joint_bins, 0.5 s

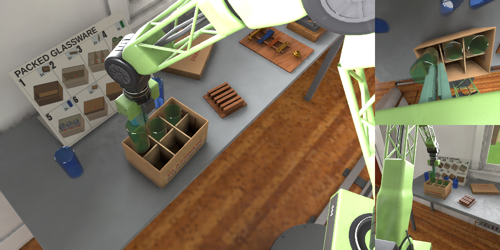R joints 2 29 107 0 45 15, 786 -27 191, 0 0 -100, -29 -96 0, 5. Torso joints 555. Base. Camera 491 384 907, 20 -52 -83, -93 -38 1

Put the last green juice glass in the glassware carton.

128 143 139 128 102 128 0 128 128 128 128
